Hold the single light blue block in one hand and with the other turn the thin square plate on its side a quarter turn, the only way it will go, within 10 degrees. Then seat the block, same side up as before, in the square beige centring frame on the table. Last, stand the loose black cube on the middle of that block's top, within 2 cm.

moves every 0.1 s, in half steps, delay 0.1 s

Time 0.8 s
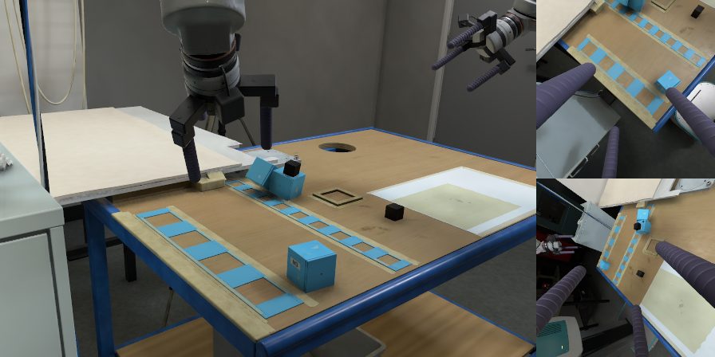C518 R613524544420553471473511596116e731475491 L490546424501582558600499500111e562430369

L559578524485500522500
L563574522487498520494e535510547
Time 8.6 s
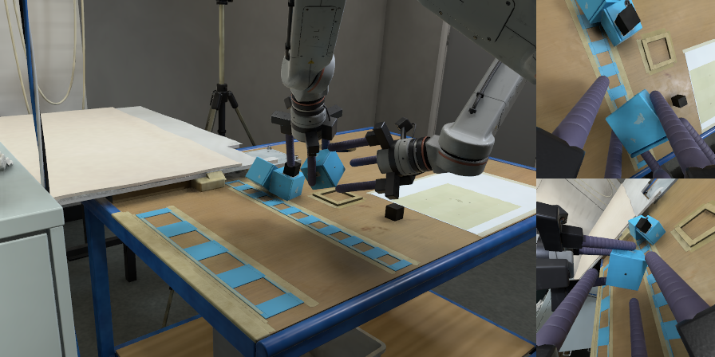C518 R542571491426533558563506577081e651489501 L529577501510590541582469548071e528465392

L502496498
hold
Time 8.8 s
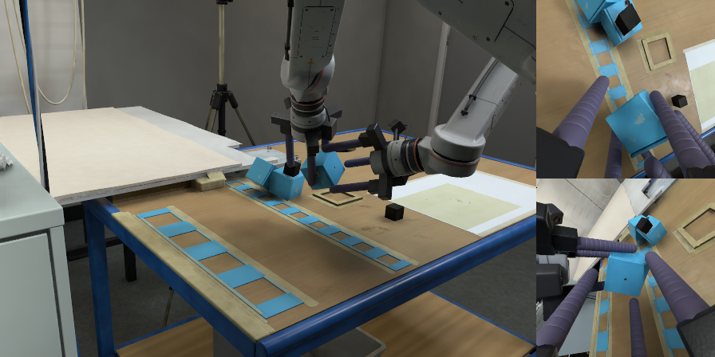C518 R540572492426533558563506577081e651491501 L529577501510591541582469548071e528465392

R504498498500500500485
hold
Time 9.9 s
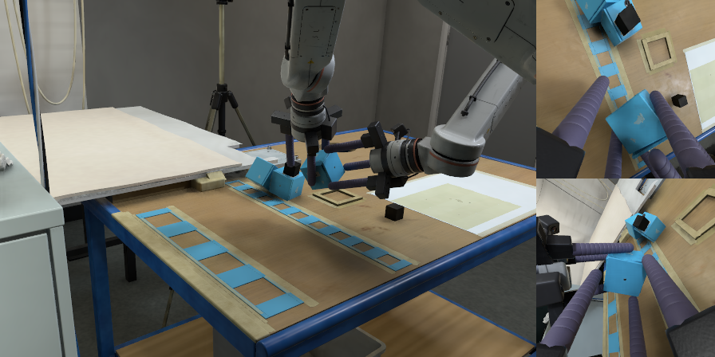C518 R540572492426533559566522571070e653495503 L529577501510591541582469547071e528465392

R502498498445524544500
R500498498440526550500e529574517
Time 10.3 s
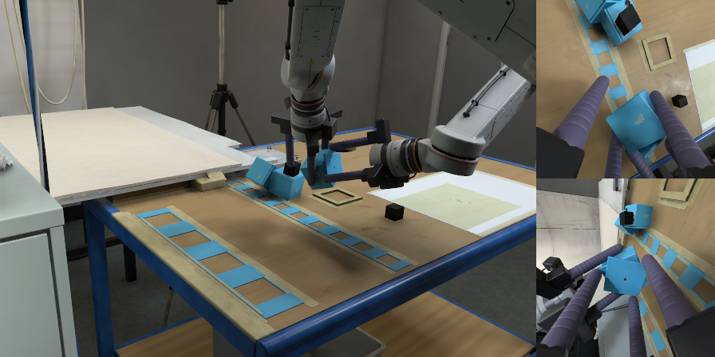C518 R540572492426533559563567541069e659509507 L529577501510591541582469548071e528465392

R500498498440524548500
R500498498447522544500
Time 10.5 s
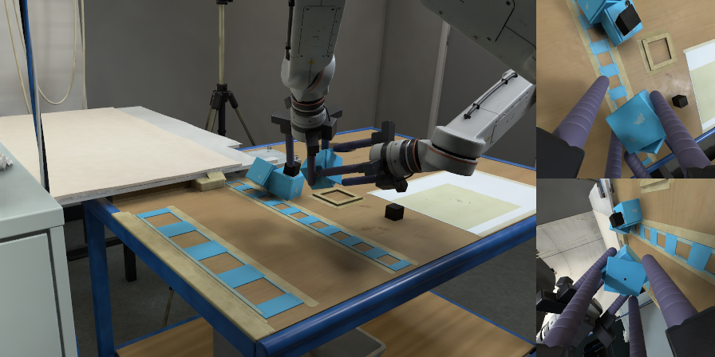C518 R540572492426534559551584516069e662517508 L529577501510591541582469548071e528465392

R500498498459518535500e524574497
R500498500469514525500e526580493
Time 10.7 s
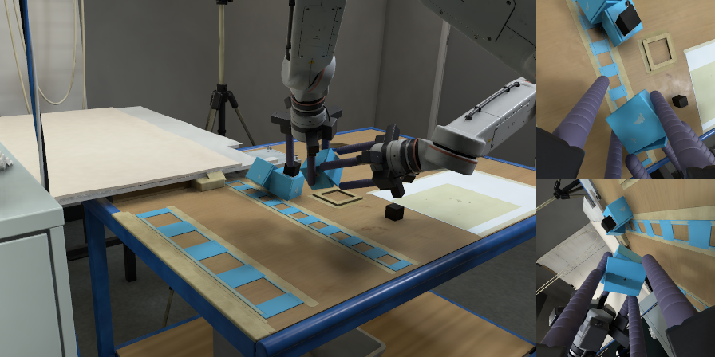C518 R540572492426534558537593493069e665524509 L529577501509591541583470548071e528465392

R500498500481508517500e518564491
R502498500490504510500e512540492
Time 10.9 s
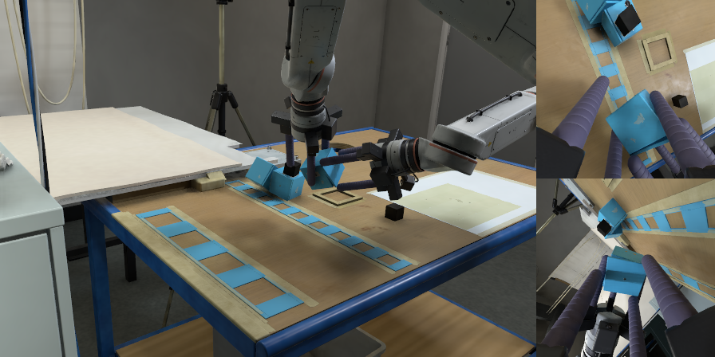C518 R540572492426534558527594479069e668533508 L529577501510591541583469547071e528465392

R502498498496502506500
hold
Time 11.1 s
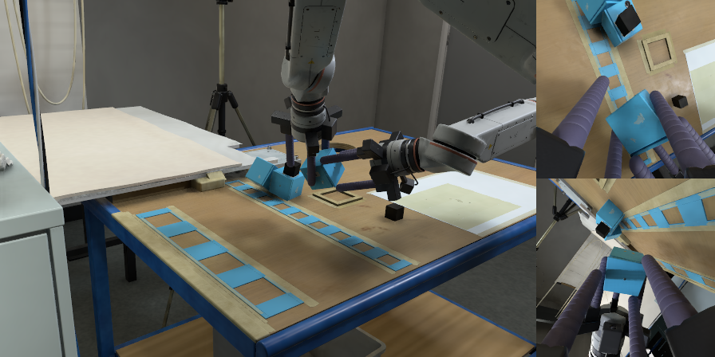C518 R540572492426534558523594475069e670537507 L529577501510590541582469548071e528465392

hold
R500498500
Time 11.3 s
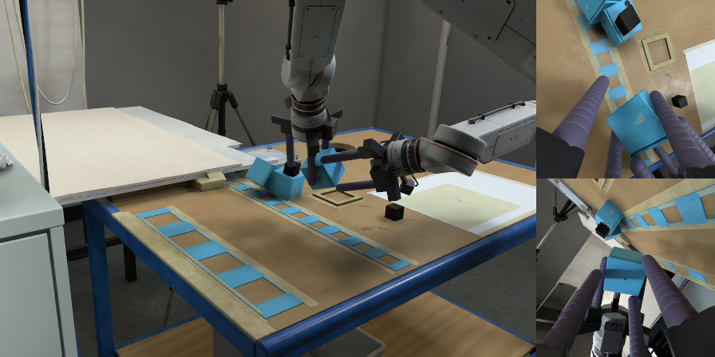C518 R541572492426533558522594474069e670538507 L529577501510590541582469548071e528465392

R500498500500500500511
hold
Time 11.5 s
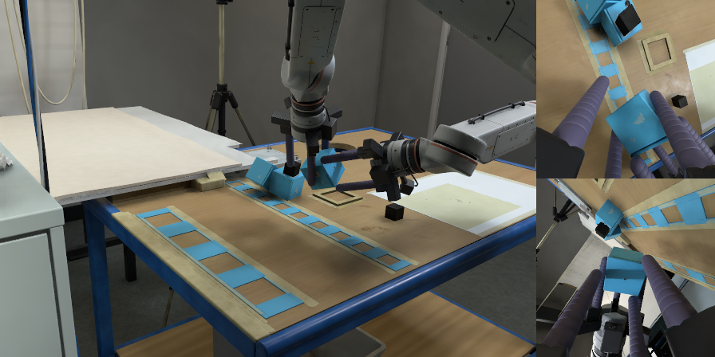C518 R540572492426533558522594474069e670538507 L529577501510590541582469548071e528465392

hold
hold
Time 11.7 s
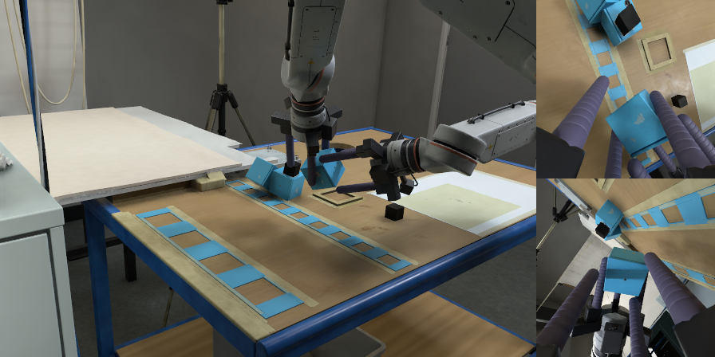C518 R540572492426533558522594474080e670538507 L529577501510591541582469548071e528465392

R504496494
R523488481
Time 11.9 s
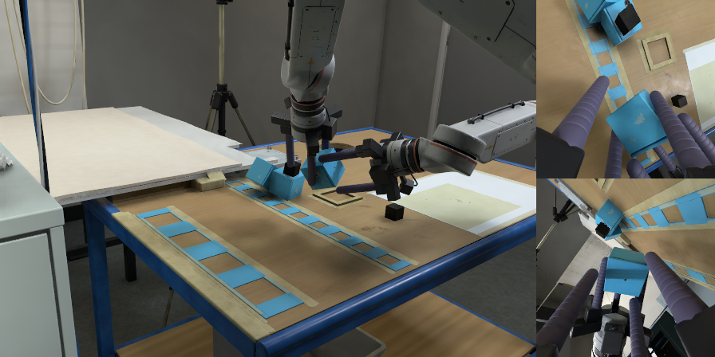C518 R540572492426533558522594474080e670538507 L529577501510591541582469548071e528465392

R543482469502500498500 L502496502500500502500
R561488472504496488500 L511494522500504510500
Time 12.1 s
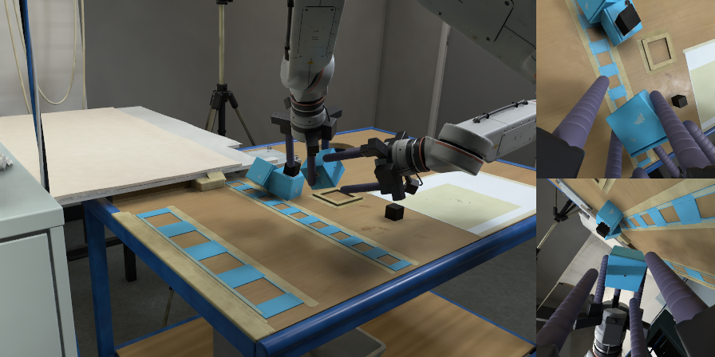C518 R544570490426533558522594474080e671537507 L529577501510591541582469548071e528465392

R569500484509492476500 L521494545497510518500
R562514502511488470500 L530496565495514524500
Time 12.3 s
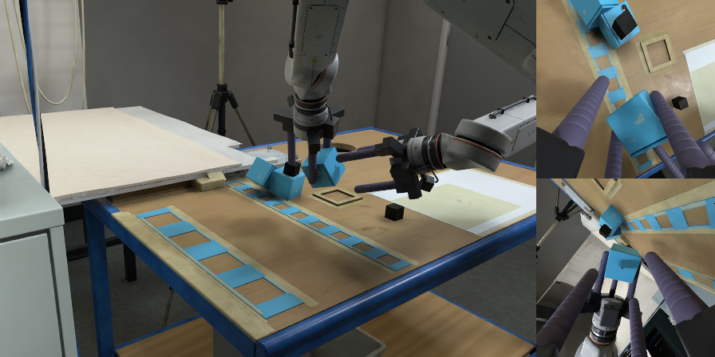C518 R550569487426536557528593477080e674535509 L531576504507591541585473546071e530464394

R548522514513486468500 L534494577497516528500
R541528519513488466500 L533492581497518532500
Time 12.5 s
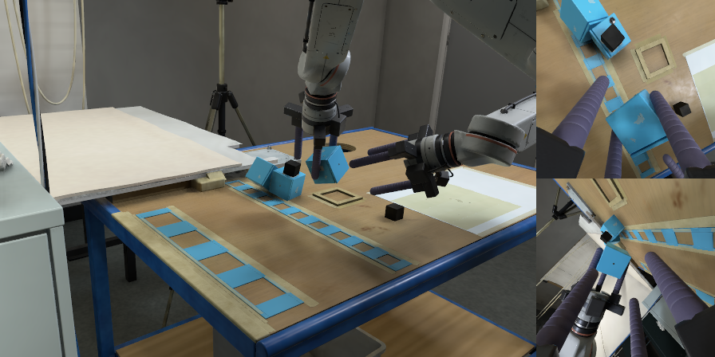C518 R557571488428542555540590483080e679531510 L534576512500592538590482541071e537465402

R539526519513488466494 L533492581497518532500
R539526521513486466500 L533492581497518532500e586536573
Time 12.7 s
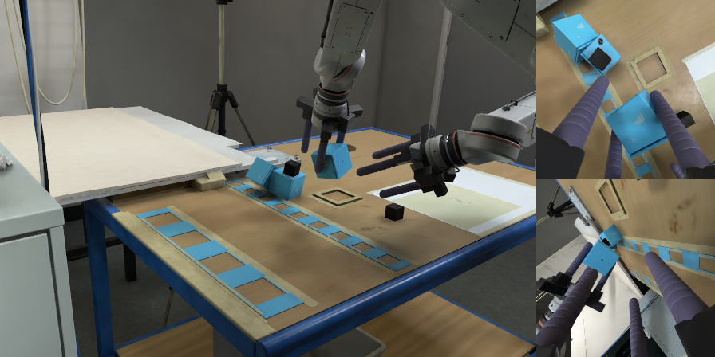C518 R561575490431548554551585490080e683528511 L537576522492593537594494535071e545466410

R539526521513486466489 L531496579497518530500e584548569
R539526519513488466500 L530508575499516530500e566564562
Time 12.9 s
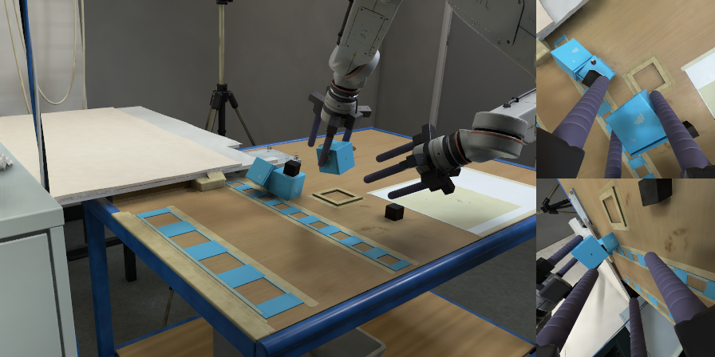C518 R565578493435553553562578498071e686525511 L541575531484592536596506528071e554470418

R537524519513488468496 L528528567499514526500e540584555
R537526519513488466500 L518548549499510520500e519588541
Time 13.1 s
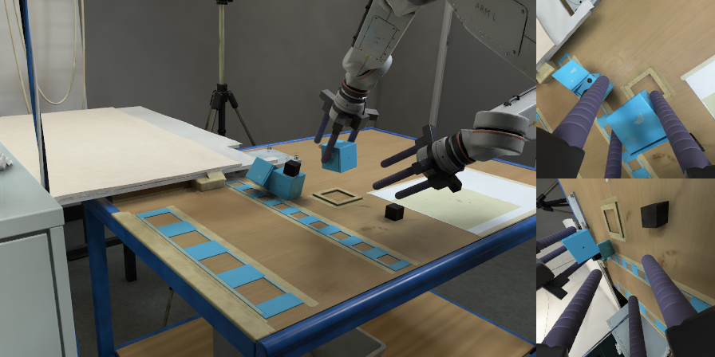C518 R570581495439558553571570505065e689522512 L545577539476590536596516522071e562476425

R539526521513488466500 L509560528502506512500e503580528
R539524521511486466500 L502560510502504506500e493566518
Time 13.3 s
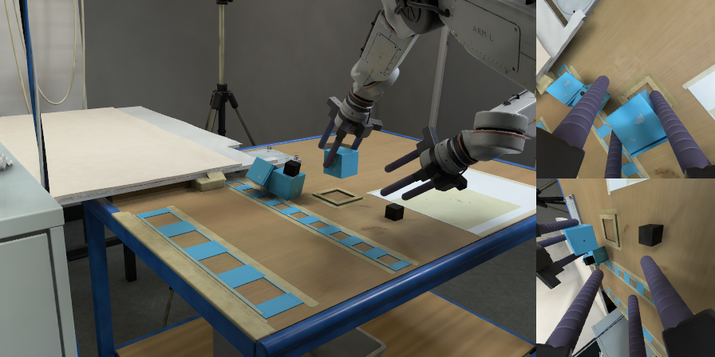C518 R574584498444563554579560512065e690519512 L547584544472589536596523519071e565485429

R539522519511488468493 L498550500e494550510
R535520517511490472500 L498528494e496530506
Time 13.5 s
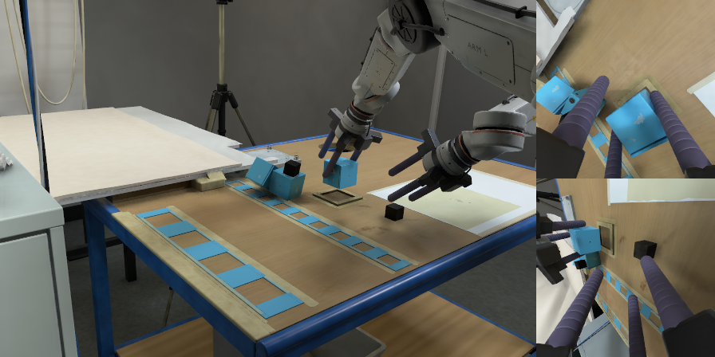C518 R578587501449567553585549519060e692516512 L547590546471588537595524518071e564492431

R530516515511490476500
R518508509507494484500
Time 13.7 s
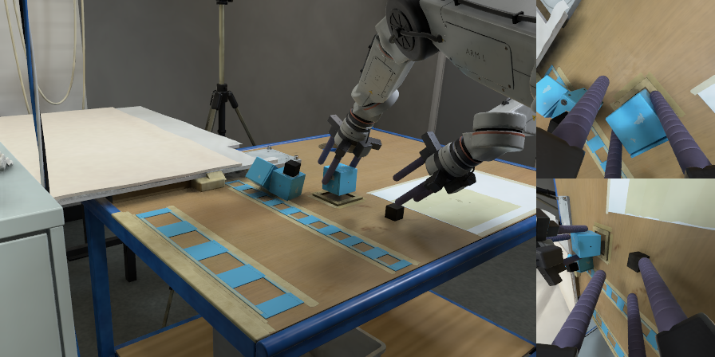C518 R583590503454570555589538526058e694513512 L547593545471588537595524518071e564494432

hold
hold
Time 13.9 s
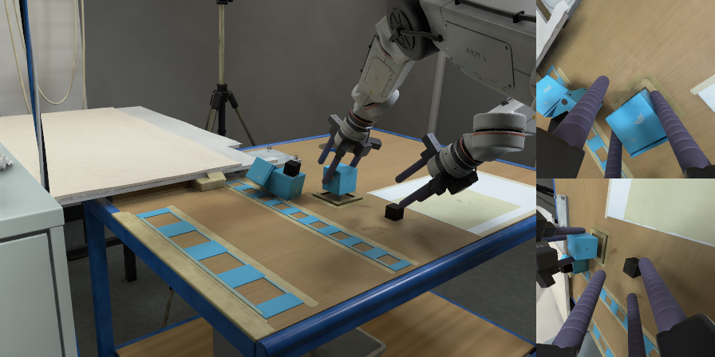C518 R584590504456571555590535527058e694513512 L547593545471588537595524518071e564494432

hold
hold
R498498496 L498496496
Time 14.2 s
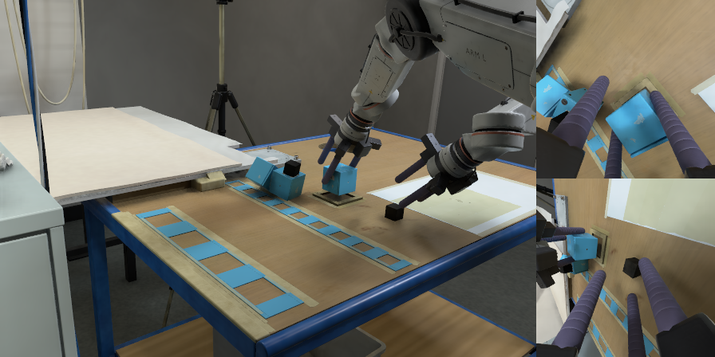C518 R583590504456571555590535527058e693512512 L547593545471588537595524518071e564494432

L496496494
R498498496
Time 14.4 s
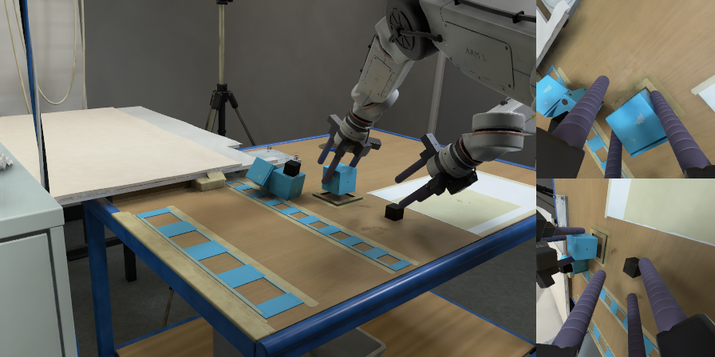C518 R583590503456571555590535527058e693512512 L546593545471588537595524518071e564494432

L500496496
hold
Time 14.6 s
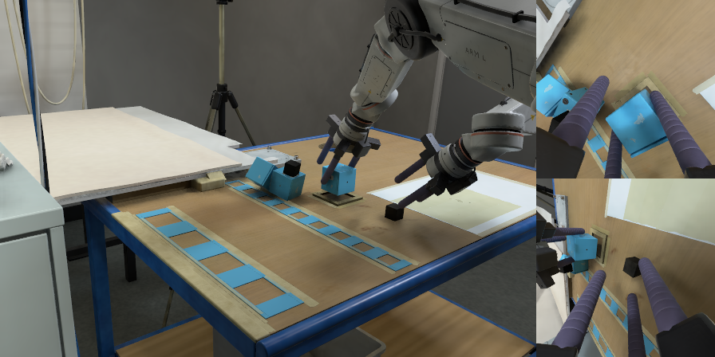C518 R583590503456571555590535527058e693513512 L546593545471588537595524518071e563494432

hold
L502506496500498498500
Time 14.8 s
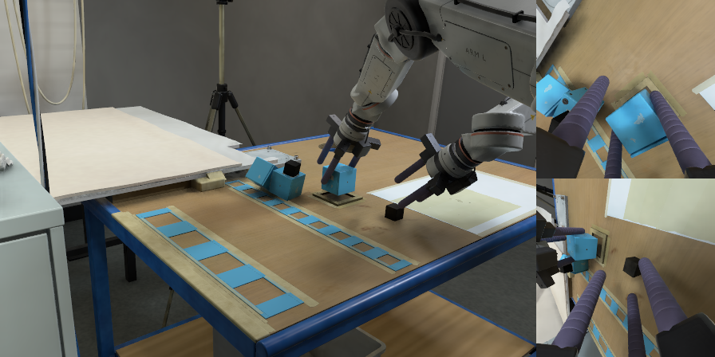C518 R583590503456571555590535527058e693513512 L546593545471588537595524518071e563494432

L502516496498498496500
L502516498
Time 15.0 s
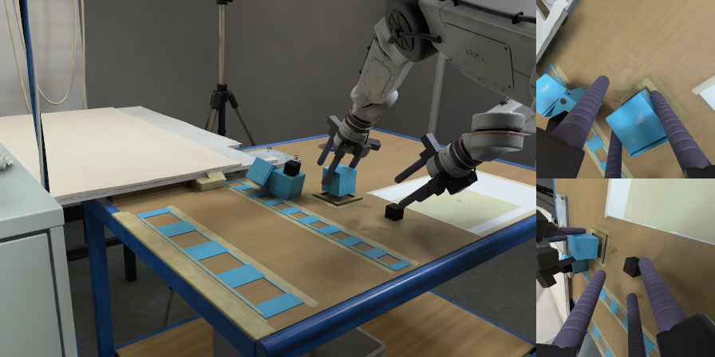C518 R583590503456571555590535527058e693512512 L547594545472589537596523518071e563495432

L500512496
L500508496
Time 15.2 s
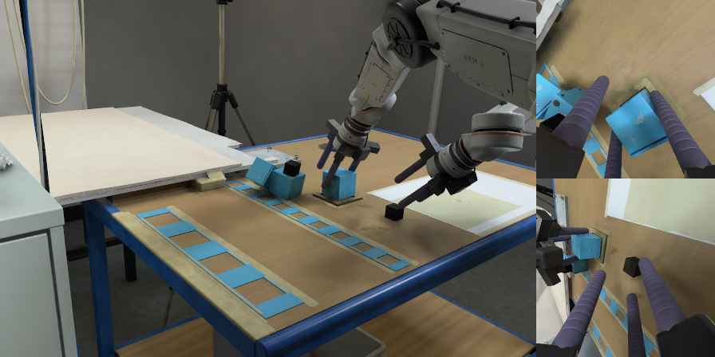C518 R583590503456571555590535527058e693513512 L547596545472589536596522518071e563497432

L500506496
L500504496
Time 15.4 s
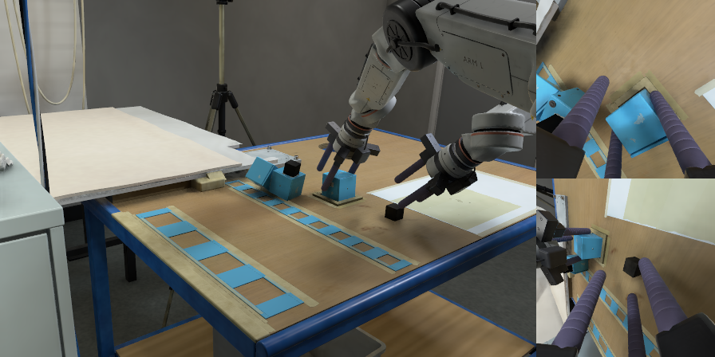C518 R583590503456571555590535527058e693513512 L547598545472589536596522518071e563498432

L500500496
hold
hold
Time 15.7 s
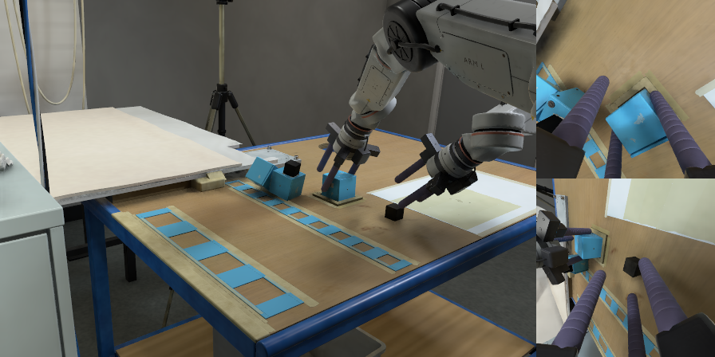C518 R583590503456571555590535527058e693512512 L547598545472589536596523518071e563498433

L500500496500498498517
hold
hold
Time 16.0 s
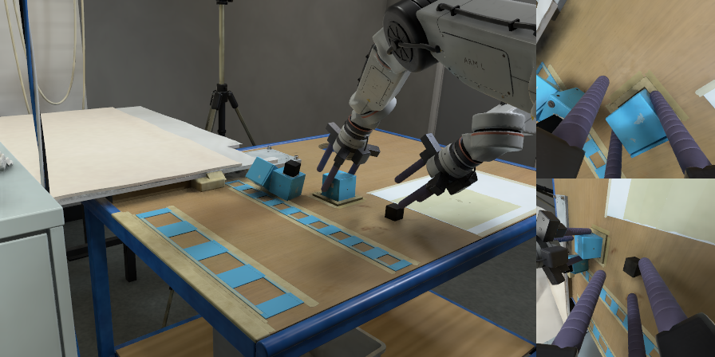C518 R583590503456571555590535527058e693513512 L547598545472589536596523519072e563499433

hold
L504484492
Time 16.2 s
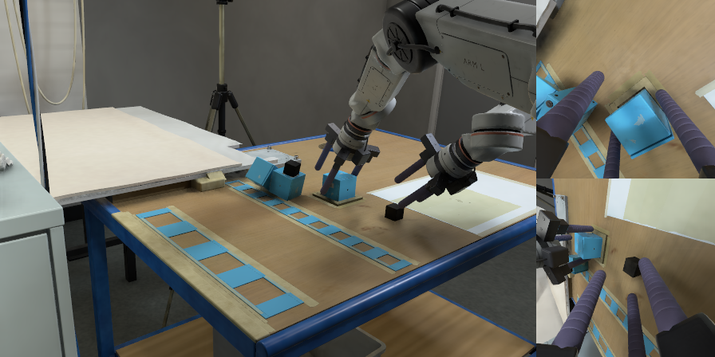C518 R583590503456571555590535527058e693513512 L547598545472589536596522519088e563499433

L511464484
L515444474
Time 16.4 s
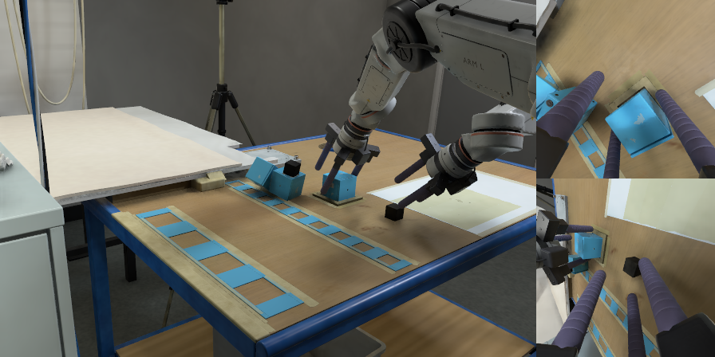C518 R583590503456571555590535527058e693513512 L547597545472589536596522519088e563498432

L519432467502502500500
L513432456502504500500
